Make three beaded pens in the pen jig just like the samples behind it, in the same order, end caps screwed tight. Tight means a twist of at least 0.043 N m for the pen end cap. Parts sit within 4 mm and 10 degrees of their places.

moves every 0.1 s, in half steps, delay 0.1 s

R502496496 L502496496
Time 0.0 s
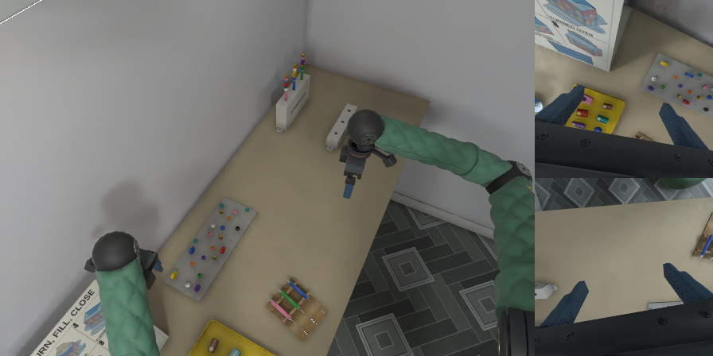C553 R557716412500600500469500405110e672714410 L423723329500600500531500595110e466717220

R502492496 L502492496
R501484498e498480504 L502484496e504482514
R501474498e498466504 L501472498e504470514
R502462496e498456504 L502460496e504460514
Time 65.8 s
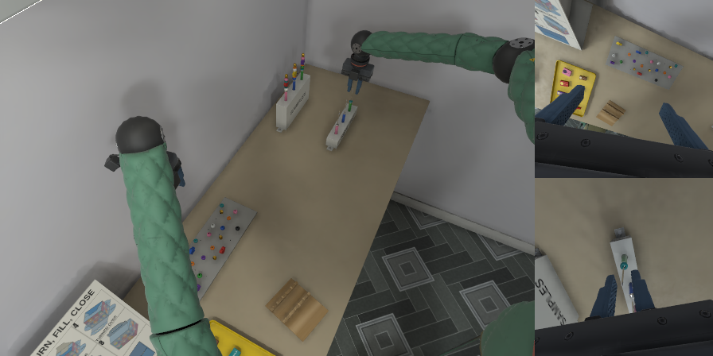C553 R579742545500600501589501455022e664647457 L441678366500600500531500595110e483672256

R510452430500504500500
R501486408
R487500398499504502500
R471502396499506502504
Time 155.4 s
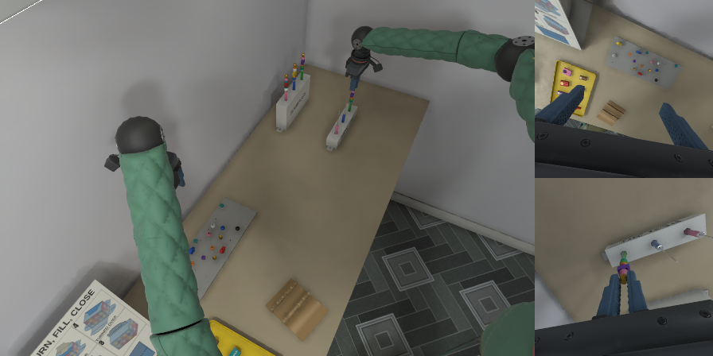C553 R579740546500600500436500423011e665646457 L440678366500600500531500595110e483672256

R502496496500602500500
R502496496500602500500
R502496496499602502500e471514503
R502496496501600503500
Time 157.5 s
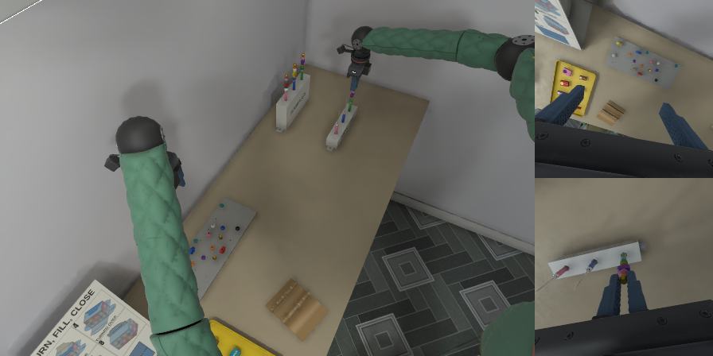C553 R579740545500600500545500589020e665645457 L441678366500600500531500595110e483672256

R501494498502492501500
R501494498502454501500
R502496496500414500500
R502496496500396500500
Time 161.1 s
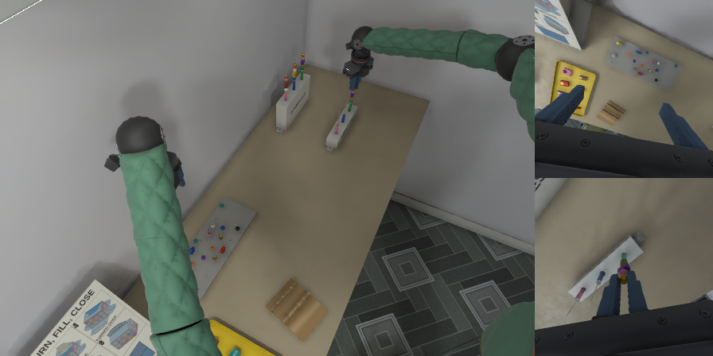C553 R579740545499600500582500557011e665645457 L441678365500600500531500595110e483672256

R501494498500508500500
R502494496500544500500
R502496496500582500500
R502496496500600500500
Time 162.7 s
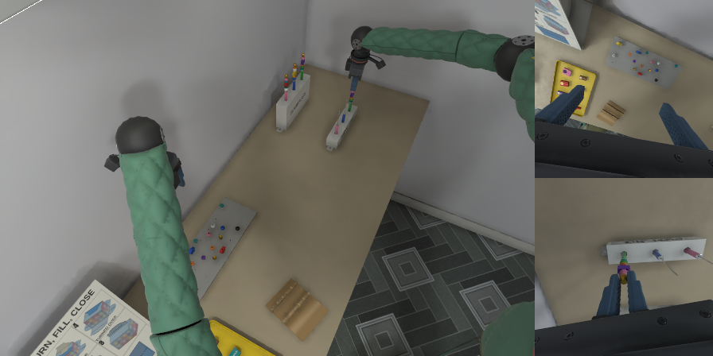C553 R579740545500600501461501408011e664645457 L440678366500600500531500595110e483672256

R504496497500604500500
R502496496500604500500
R502496496500604500500
R502494496499604502500
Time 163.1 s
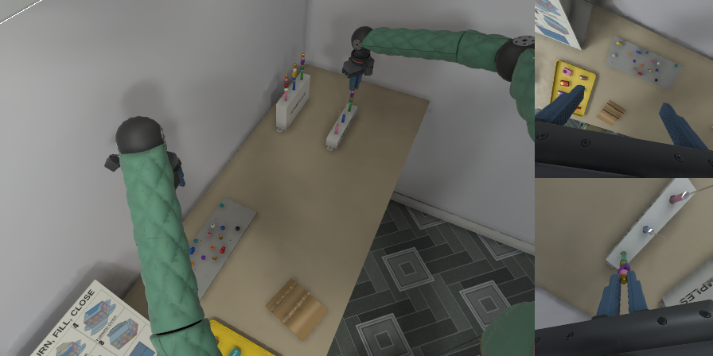C553 R579740545500600501407501463011e665646457 L441678365500600500531500595110e483672256

R501494498499604502500
R501494498500602500500
R502496496500602500500e469512504
R502496496502604501500
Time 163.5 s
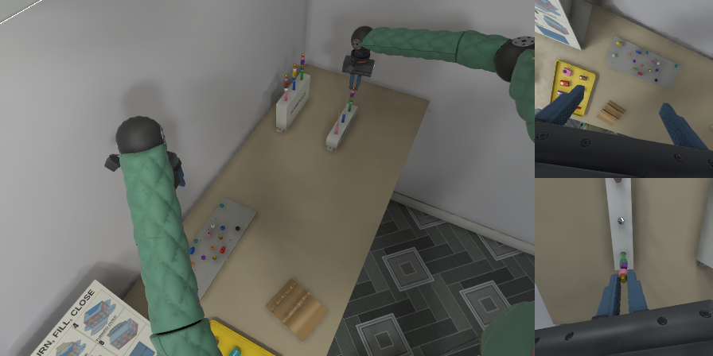C553 R579740545500600500408501539012e665646457 L441678366500600500531500595110e483672256

R499494497502604501500
R500496496500602500500
R501496498500596500500
R501494498500562500500
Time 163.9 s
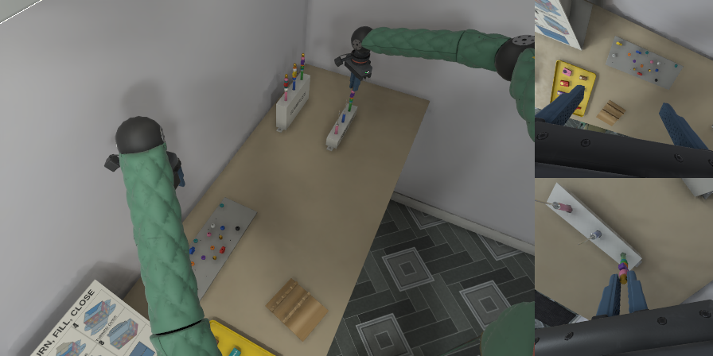C553 R579740545500600500463500593012e665645457 L440678365500600500531500595110e483672256

hold
R502494496502504501500
hold
hold
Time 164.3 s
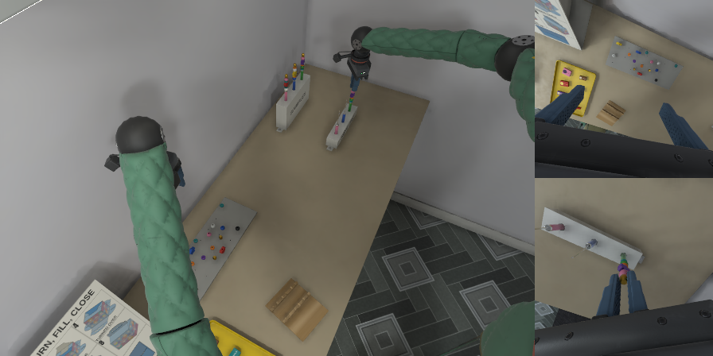C553 R579740545500600500480500598011e665645457 L441678366500600500531500595110e483672256

hold
R501494498500474500500
R501496498500454500514
R502496496500466500510
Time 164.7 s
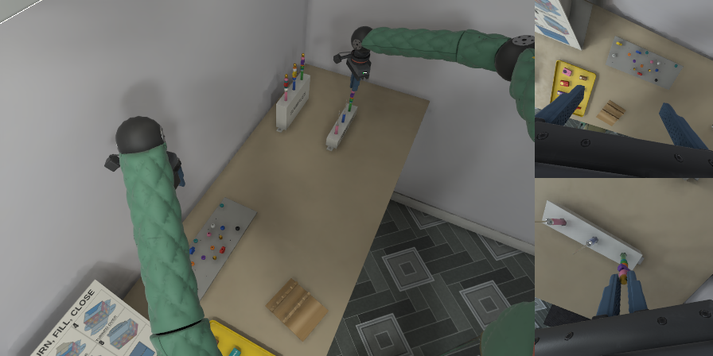C553 R579740545500600500467500595011e665645457 L441678365500600500531500595110e483672256

hold
hold
hold
hold
hold
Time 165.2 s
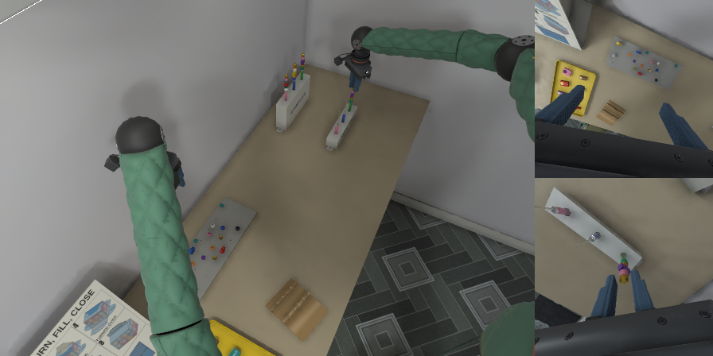C553 R579740545500600500458500591021e665645457 L441678365500600500531500595110e483672256

hold
R501494498500456500500
R501494498500412500500
R502496496502398501500
R504494497502396501500
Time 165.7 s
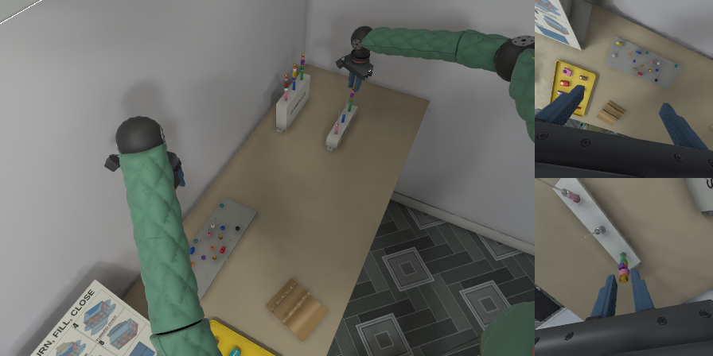C553 R579740545501600500432501573021e664646457 L441678366500600500531500595110e483672256

R504494497500394500500
R502496496500396500500
R499496497500398500500
R501496498500398500500e466518504
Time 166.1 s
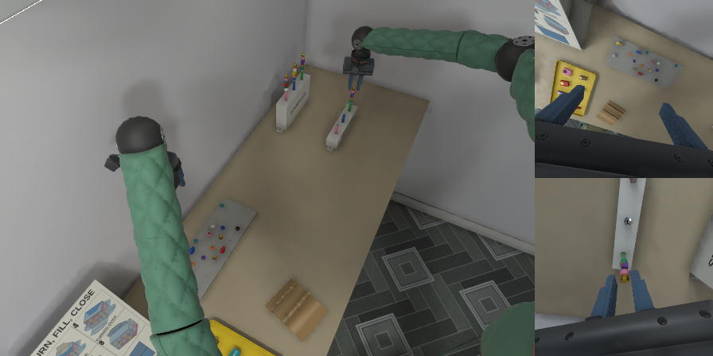C553 R579740545500600500400500502021e665646457 L441678365500600500531500595110e483672256

R502496496500396500500
R501490498502404501500
R504480497501438498500
R505464491500478500500
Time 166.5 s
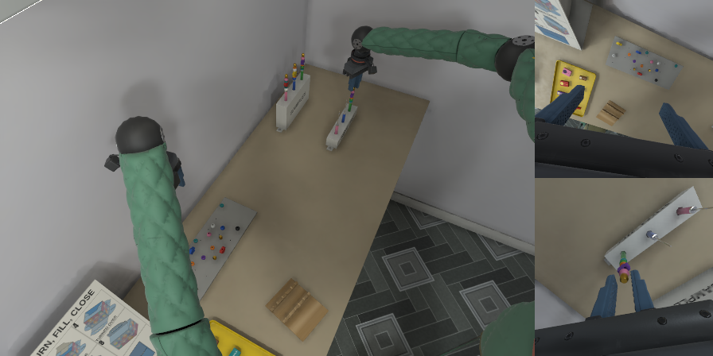C553 R579740546500600500427500432021e665645457 L440678366500600500531500595110e483672256

R509460462500492500500
R517468430500490500500
R506480408500486500500
R488492399500484500504
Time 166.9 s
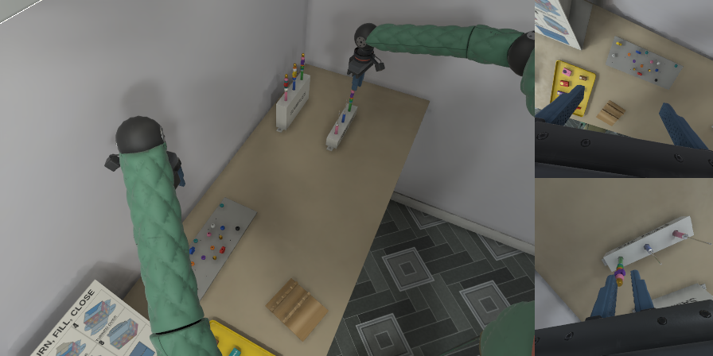C553 R581734538500600500437500422021e673639456 L440678366500600500531500595110e483672256

R473500393500484500500
R466502398500486500500
R461504400497484501497
R457506402497480501500
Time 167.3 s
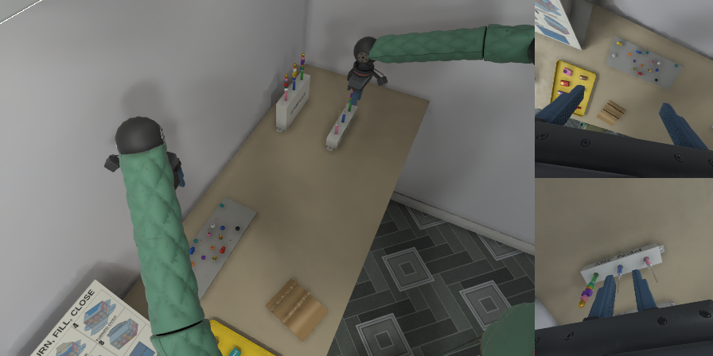C553 R576733516500600501447501415025e680634454 L440678365500600500531500595110e483672256

R447508408500480500500
R437512414500480500500
R431516420500484500500
R425518424500486500500
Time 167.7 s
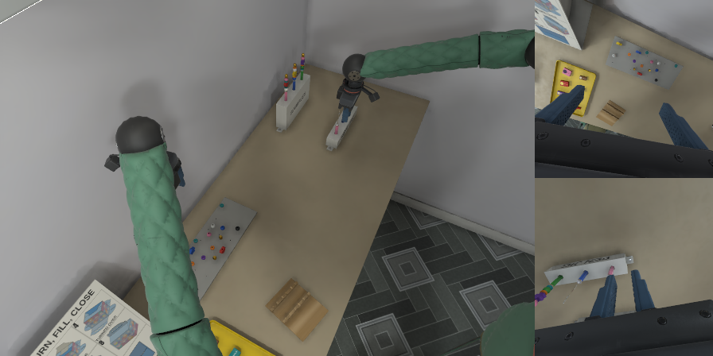C553 R564736496500600501460501408023e677636455 L441678365500600500531500595110e483672256

R423518427500486500500
R421520426499486502504e424550511
R422518429499486502500
R422516434500486500497
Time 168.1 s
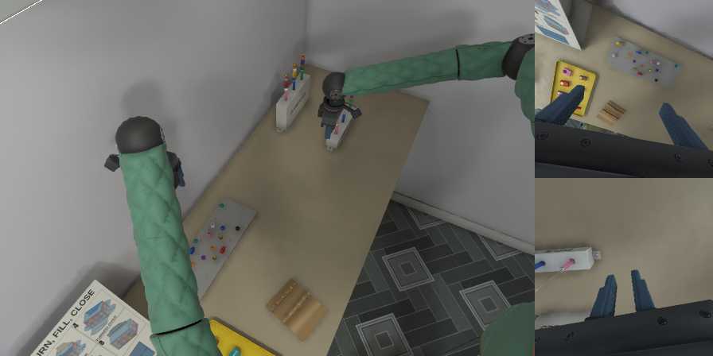C553 R547742480500600501470501405027e666645457 L440678366500600500531500595110e483672256

R420522428500486500500
R419520430500484500500
R423518432500484500500
R419518430500484500500e408548494
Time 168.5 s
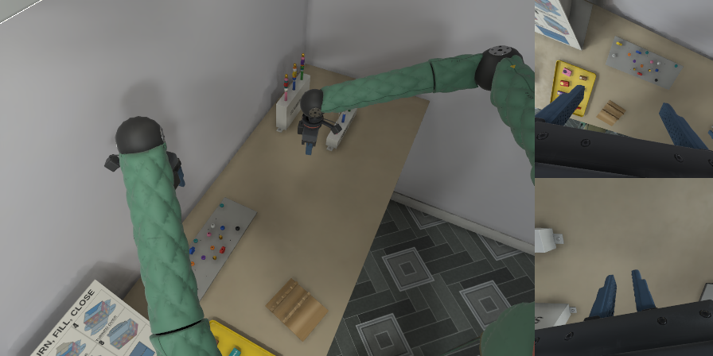C553 R529746466500600500481500402024e652654458 L440678365500600500531500595110e483672256

R421520431500484500500
R419520430502484501500
R423520432502484501500
R423518432500484500504
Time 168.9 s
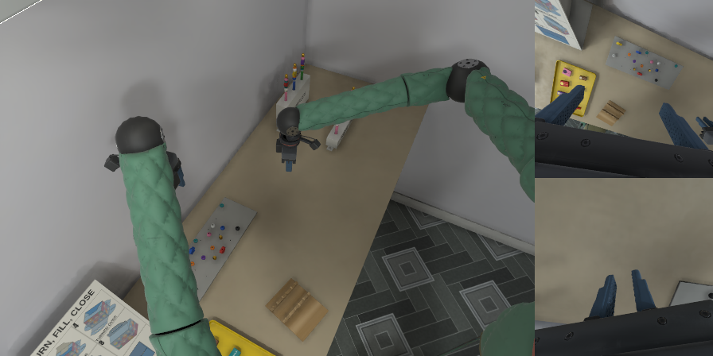C553 R511752451500600501493501400024e634663456 L440678365500600500531500595110e483672256

R422520429500484500500
R421520431499484502500e406540473
R423518432499484502497e403536469
R421518431502484501500e402538464
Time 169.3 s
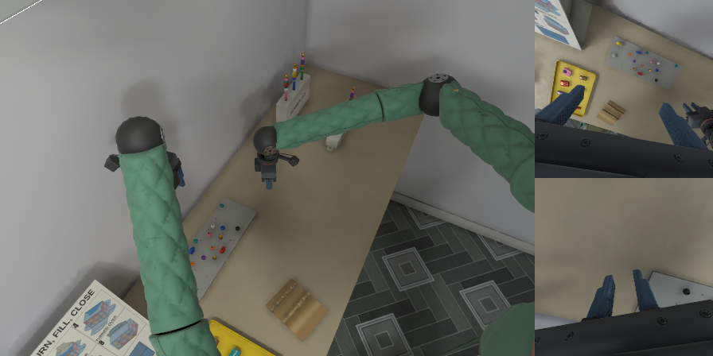C553 R494757436500600500505500400028e617671452 L440678365500600500531500595110e483672256

R423520432502484501500e402538459
R422520434500484500500
R421520431500484500500
R423520432502484501500
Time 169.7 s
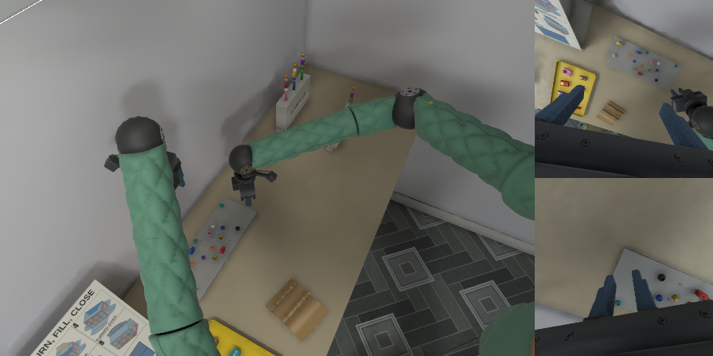C553 R476762422500600500518500402025e598678445 L440678365500600500531500595110e483672256

R427522436502486501500
R434524440499488502500e414526445
R455524458499490502500
R478520477502494501500
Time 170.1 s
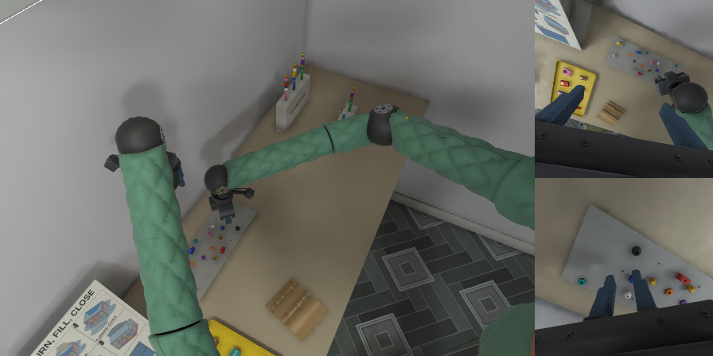C553 R460768408500600500529500404025e581683435 L440678365500600500531500595110e483672256

R494514490
hold
hold
hold
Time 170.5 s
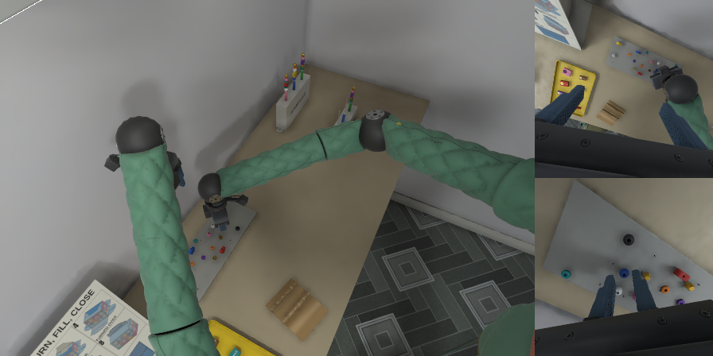C553 R456772405500600501531501405025e577685432 L441678366500600500531500595110e483672256

R500506496
R500518496
R499522497
R500518500
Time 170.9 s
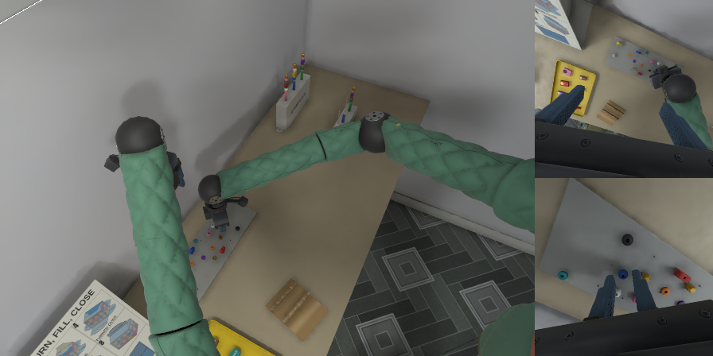C553 R456774405500600500531500405025e577686431 L440678365500600500531500595110e483672256

R501512498
hold
R503498499
R503496499500500500487
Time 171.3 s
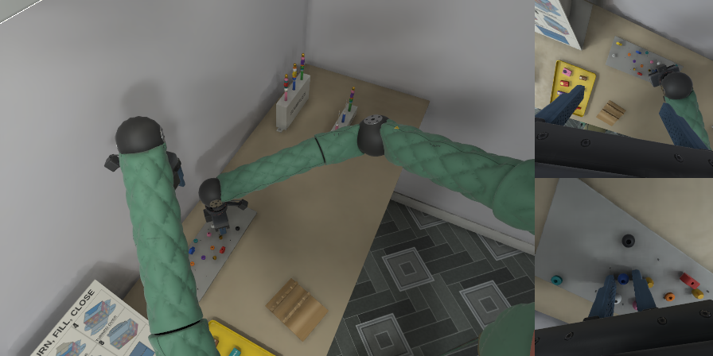C553 R456777405500600501531501405025e576688430 L440678366500600500531500595110e483672256

hold
hold
hold
R501494498
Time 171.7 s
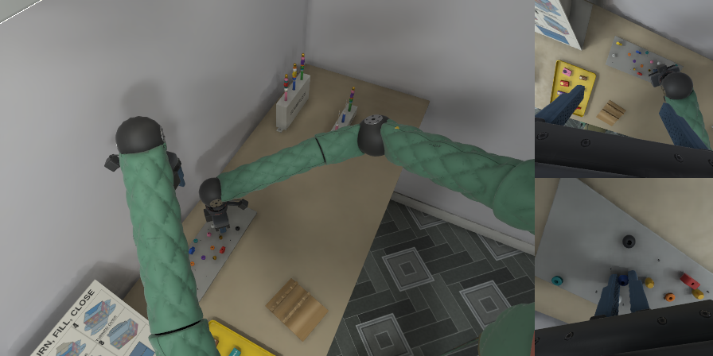C553 R456777405500600500531500405014e576688430 L441678365500600500531500595110e483672256

R502476496
R502454496
R501450498
R501456498
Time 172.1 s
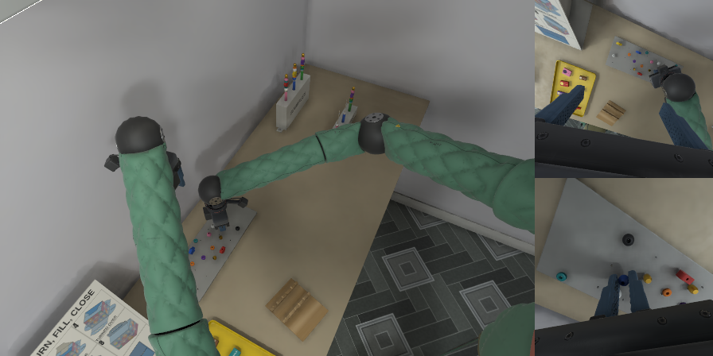C553 R456773405500600500531500405015e577686431 L440678366500600500531500595110e483672256

R500474496
R500488496
hold
hold
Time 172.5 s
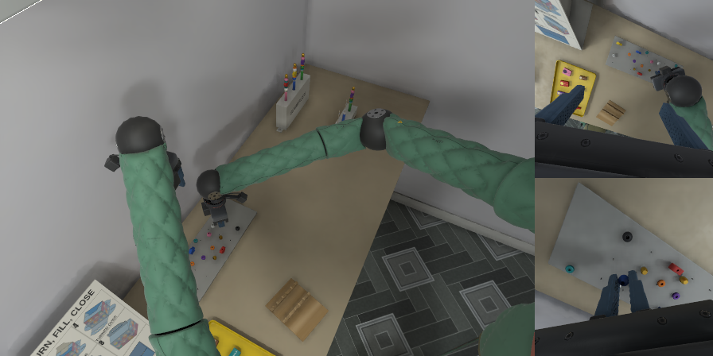C553 R456767405500600500531500405015e577684432 L441678365500600500531500595110e483672256

R518492512500496500500
R538486531500494500500e521490516
R559480552500492500500e541484529
R571474563500488500500e555482534
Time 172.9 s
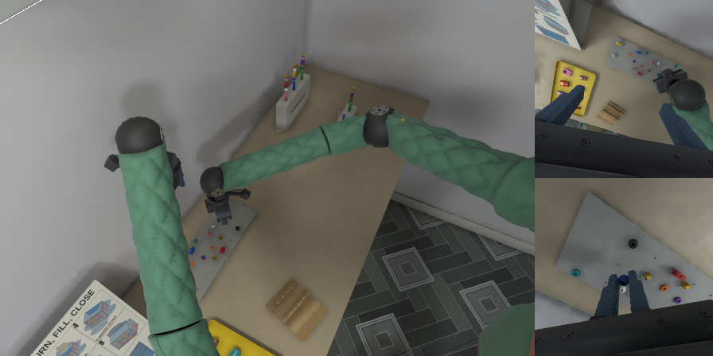C553 R460767409500600500533500406015e581682435 L440678366500600500531500595110e483672256

R579474569500486500500e563482536
R575476567500486500500e560482532
R574476569500486500500e559480529
R575474572500486500500
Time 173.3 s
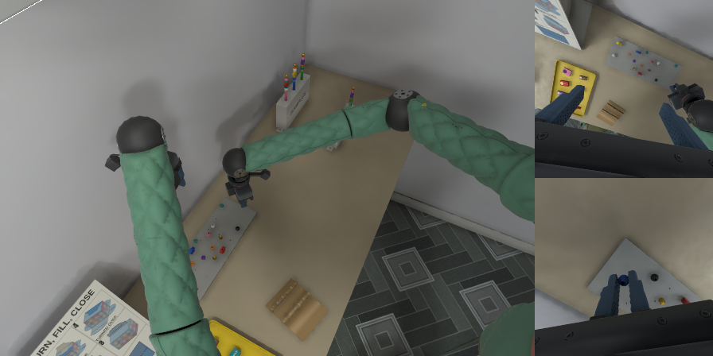C553 R475762423499600500543501409015e598677445 L441678366500600500531500595110e483672256

R576474570500486500500
R577476568500486500500
R578476571501488498500
R578476571501486498500
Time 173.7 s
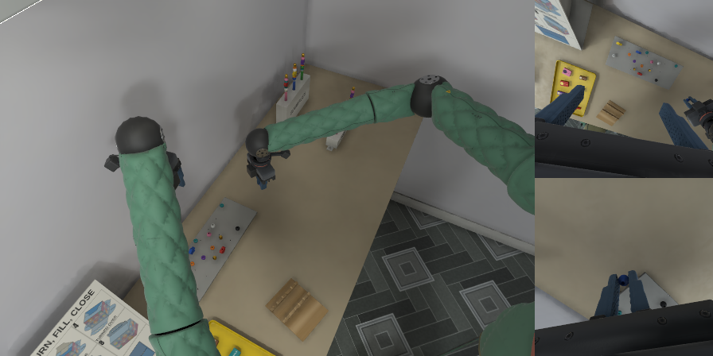C553 R492757439499600500552501415015e615670452 L440678365500600500531500595110e483672256

R575474567500486500500
R574474569500488500500e550470513
R574474569500488500500
R578472571500486500500
